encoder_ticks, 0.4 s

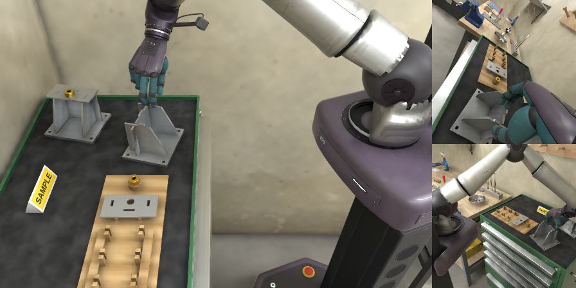R joints 42 60 -34 75 -115 -87 34, 399 -383 133, 8 4 -100, 60 80 8, 39, tips 15 20 124, 24 74 125, 6 73 125, -10 41 63, -22 40 57. Torso joints 902. Base. Camera 540 406 720, -26 -68 -69, -94 35 0
2525,2735,1666,2897,740,1060,2430,39,15,20,124,24,74,125,6,73,125,-10,41,63,-22,40,57,902,0,0,2048

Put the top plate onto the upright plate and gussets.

2512,2725,1666,2908,738,1062,2433,61,15,5,124,24,88,125,6,88,125,-10,40,66,-21,40,59,902,0,0,2048
